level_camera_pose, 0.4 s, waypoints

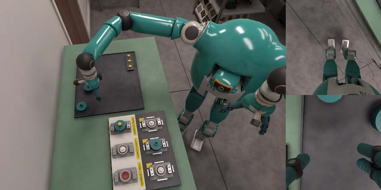R -231 807 519, 0 100 0, -35 0 94, 64, tips 0 -41 146, 12 40 147, -12 40 147. L 356 609 279, 0 100 0, -87 0 49, 126, tips 0 75 145, 12 -74 147, -12 -74 147. Base. Camera 916, 0 85 53, 100 -1 0
R442702380500600500465500594064t500500500i500500500m500500500 L589652320500600500413500549126t500500500i500500500m500500500 B500500500

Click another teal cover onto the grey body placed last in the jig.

R423713403501600500467500594065m500501500
